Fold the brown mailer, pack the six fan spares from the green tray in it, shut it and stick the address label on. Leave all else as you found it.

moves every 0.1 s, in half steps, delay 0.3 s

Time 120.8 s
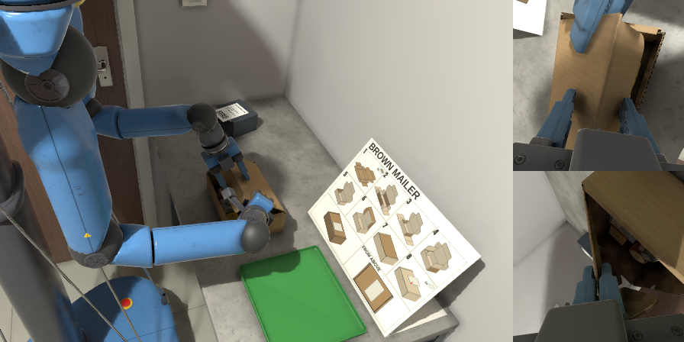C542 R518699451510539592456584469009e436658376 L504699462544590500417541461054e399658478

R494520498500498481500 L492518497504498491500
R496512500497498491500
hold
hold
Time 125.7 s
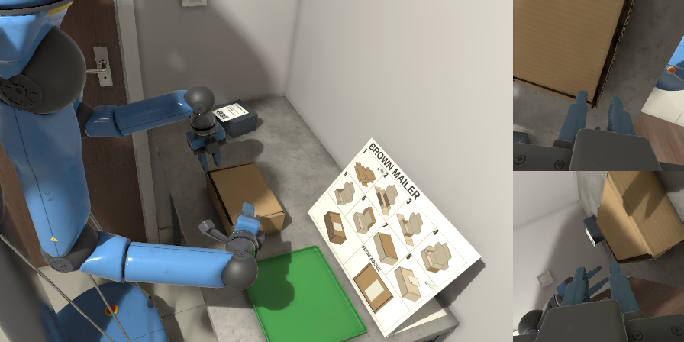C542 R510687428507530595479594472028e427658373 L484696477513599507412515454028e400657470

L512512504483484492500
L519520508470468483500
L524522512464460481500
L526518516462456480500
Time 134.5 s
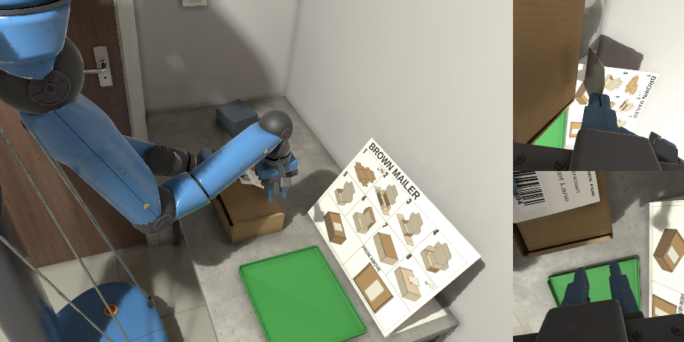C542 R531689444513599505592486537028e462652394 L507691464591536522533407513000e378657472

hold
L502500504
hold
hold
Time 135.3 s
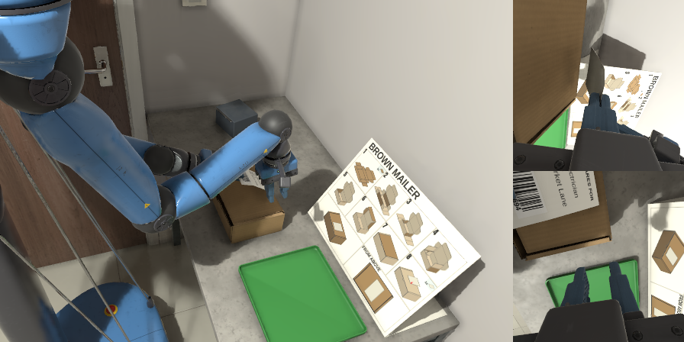C542 R531689444514599505592485537028e462652393 L507691465591536522533407513000e378657472

R457530579 L485550496
R463540565 L484544495
R471552549 L487536494
R479562529 L492522494
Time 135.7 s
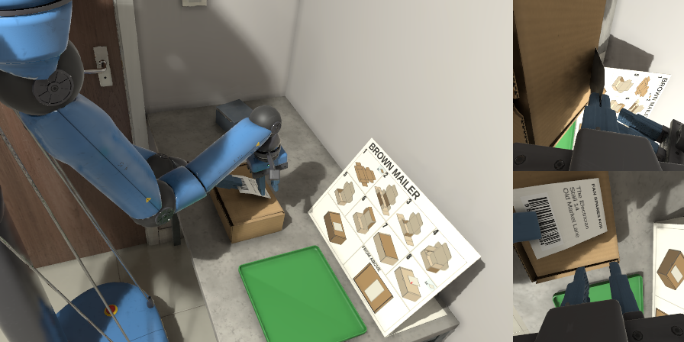C542 R523694458514599505592485537028e460650400 L506701464591535521533407513000e379658472

R487564516502500501500
R495550506
R499528502 L500498500500500500514
R498518499 L501490498500500497512
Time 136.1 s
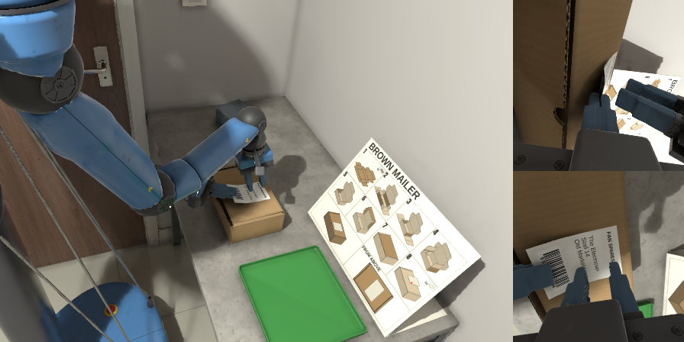C542 R518707468514599505592486537028e460650403 L504708463591535521533407513000e379658472

L501486498
hold
L494488498
R500514500 L468492495
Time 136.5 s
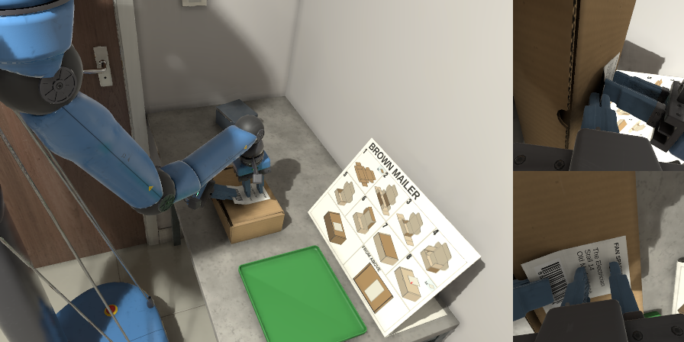C542 R517710468513599505592486536028e460649403 L504709463591536521534407513000e379658472

L446488497
L427478511
R498510499 L416466528500500500528
R488492496 L421450547
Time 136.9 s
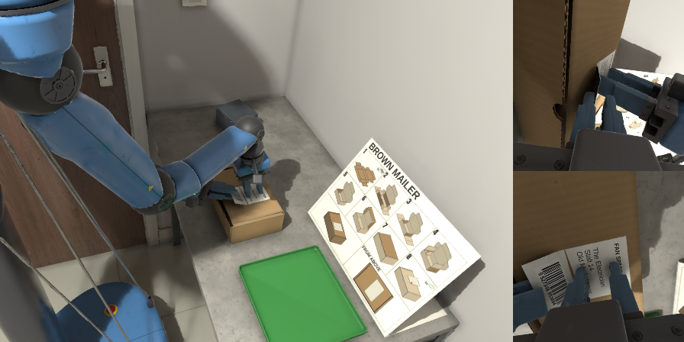C542 R517710468513599505592486537028e460649403 L499706462591535521533406513012e373657474

R476474491 L435440561500500500538
R463480485 L455444556
R455504479 L468452546
R471524485 L475458541
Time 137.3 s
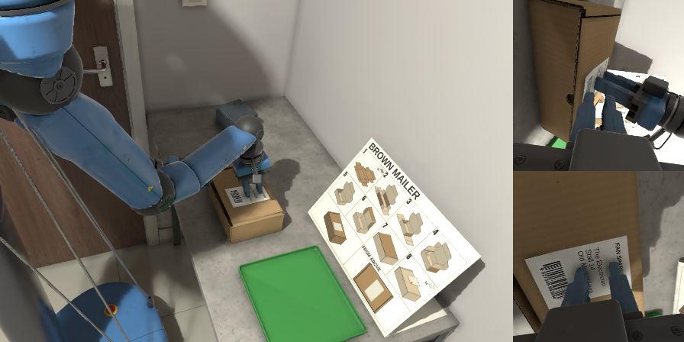C542 R515709468513599505592486537028e458651401 L482697470591536521533407513015e353651478

R492530494 L479462539
R500520500 L489476527
R501508498499500502522
R504478495
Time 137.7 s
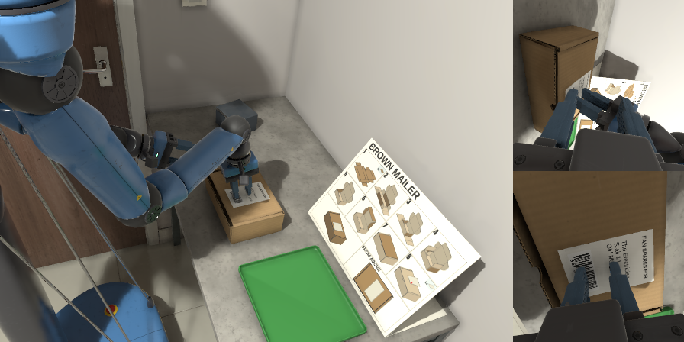C542 R508711465513599505592486536028e454653397 L474687480591535521533407513050e343646470

R506444487
R509430463
R510436436
R512446425 L498498499
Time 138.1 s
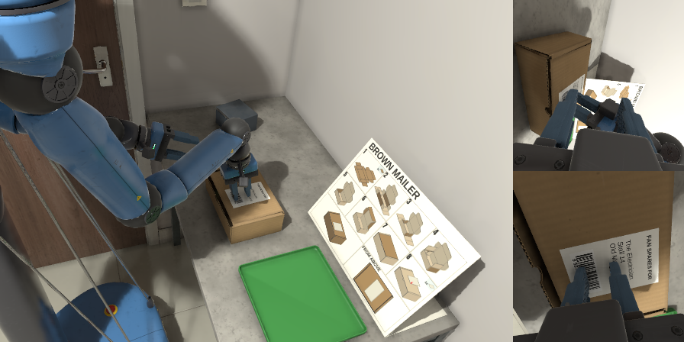C542 R509707464513599505592486537033e454653397 L474685483591535521533407513050e342646469

R516450423
R517452424
R515454430
R510472456
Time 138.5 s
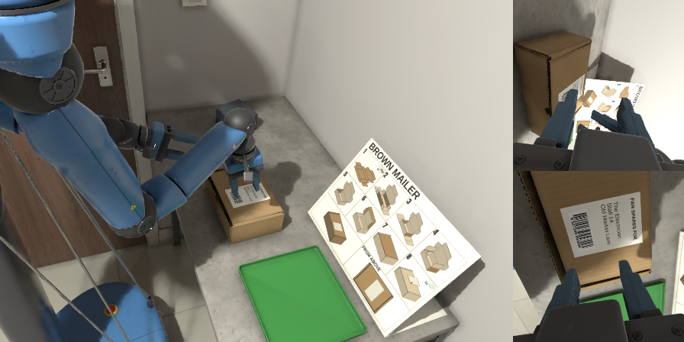C542 R511694451513599506592486536050e451655389 L473685482591535521533406513050e342646468

hold
hold
hold
hold
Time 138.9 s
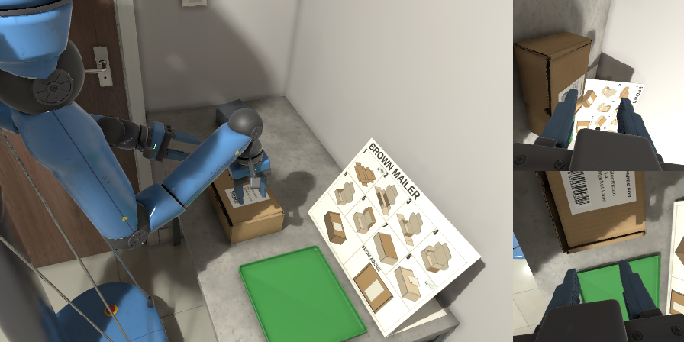C542 R514686439513599506592486537050e450656386 L474685482591535521533406513050e342646468

hold
L500500497
hold
hold
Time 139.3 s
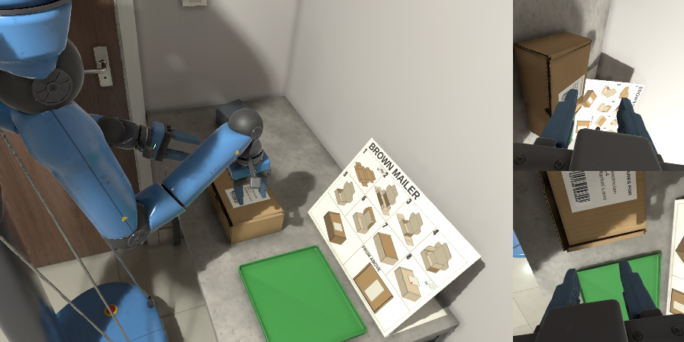C542 R514686439513599505592486537050e450656386 L474685483591535521533406513050e342646468

hold
hold
hold
hold
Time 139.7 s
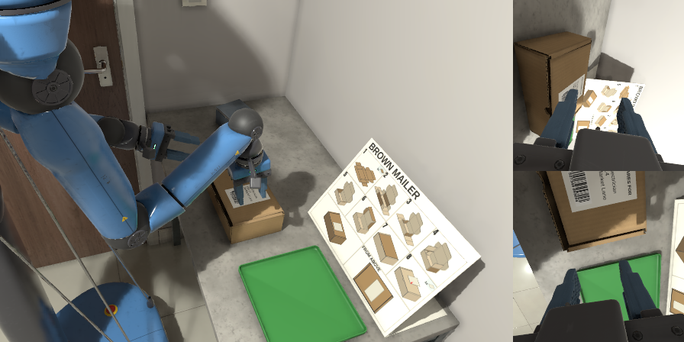C542 R514686439513599505592486537050e450656386 L474685482591535521533406513050e342646469

hold
hold
hold
hold
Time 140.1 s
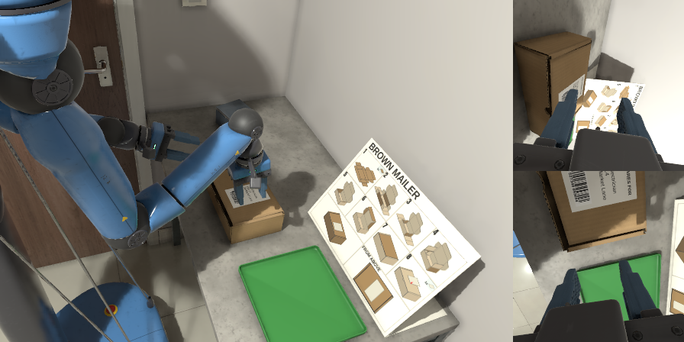C542 R514686439513599505592486537050e450656386 L474685482591535521533407513050e342646469

hold
hold
hold
hold
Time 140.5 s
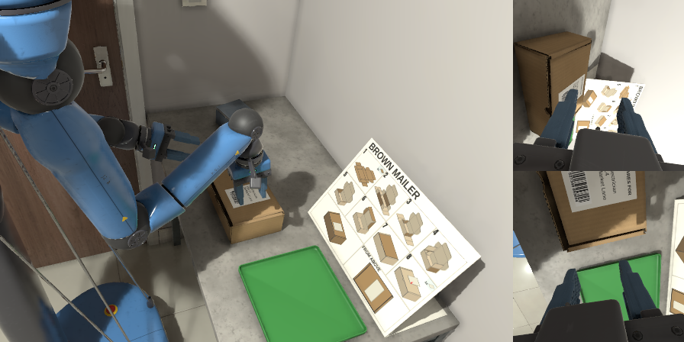C542 R514686439513599505592486537050e450656386 L474685482591535521533406513050e342646469

done
